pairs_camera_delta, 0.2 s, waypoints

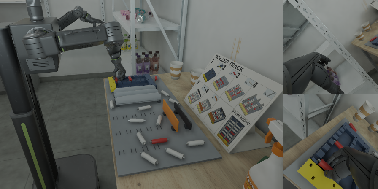R -161 -102 1281, -41 85 33, 88 27 39, 15, tips 12 25 105, 20 52 105, 5 52 106, -8 36 47, -18 35 43. L -301 -469 1467, 30 80 52, -91 40 -9, 81, tips 13 10 103, 18 -89 104, 3 -90 105, -11 -90 102, -24 -88 86. Base. Camera 541, 0 -89 -46

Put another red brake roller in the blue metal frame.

R: position x=+1 y=-1 z=+0 grip=+2 thumb thumb_x=+0 thumb_y=+0 thumb_z=+0 index index_x=+0 index_y=+2 index_z=+0 middle middle_x=+0 middle_y=+2 middle_z=+0 ring ring_x=+0 ring_y=+0 ring_z=+0 little little_x=+0 little_y=+0 little_z=+0 | L: position x=+0 y=+0 z=+0 rotation rx=+0.1 ry=+0.0 rz=+0.0 thumb thumb_x=+0 thumb_y=+0 thumb_z=+0 | base forward=+0 left=+0 turn_left=+0.0
